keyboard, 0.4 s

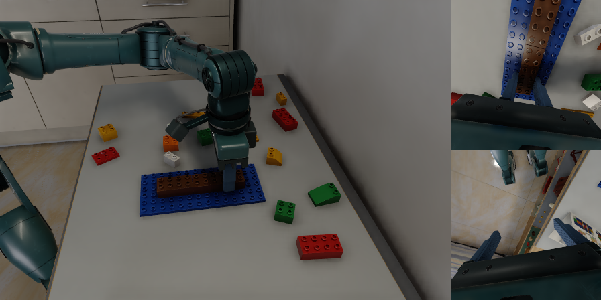R -391 178 102, 0 100 0, 73 0 68, 110. L 10 428 412, 1 100 0, -16 0 99, 30. Base. Camera 463, 1 66 75, 100 -2 0

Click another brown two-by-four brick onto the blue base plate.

L> r5 x9
